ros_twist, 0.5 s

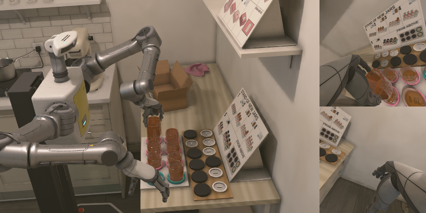R 447 -517 252, 0 0 -100, 99 -17 0, 104, tips 9 -10 133, 25 112 135, 6 113 135, -11 113 131. L 453 -22 222, -5 4 -100, -79 -62 1, 41, tips 12 -12 134, 16 -90 136, 7 -48 68, -12 -46 60. Base. Camera 539 -1391 1101, -3 86 -50, 100 1 -5

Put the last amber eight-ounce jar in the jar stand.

right_twist: {linear: {x: 0.000, y: 0.000, z: 0.000}, angular: {x: 0.00, y: 0.00, z: 0.00}}
right_gripper: {position: 0.104}
right_thumb: {thumb_x: 0.000, thumb_y: 0.000, thumb_z: 0.000}
right_index: {index_x: 0.000, index_y: 0.000, index_z: 0.000}
right_middle: {middle_x: 0.000, middle_y: 0.000, middle_z: 0.000}
right_ring: {ring_x: 0.000, ring_y: 0.000, ring_z: 0.000}
left_twist: {linear: {x: 0.001, y: -0.269, z: -0.056}, angular: {x: 0.00, y: -0.01, z: -0.22}}
left_gripper: {position: 0.026}
left_thumb: {thumb_x: 0.000, thumb_y: -0.007, thumb_z: -0.003}
left_index: {index_x: 0.002, index_y: 0.006, index_z: -0.002}
left_middle: {middle_x: 0.000, middle_y: 0.000, middle_z: 0.000}
left_ring: {ring_x: 0.000, ring_y: 0.000, ring_z: 0.000}
cmd_vel: {linear: {x: 0.000, y: 0.000}, angular: {z: 0.000}}
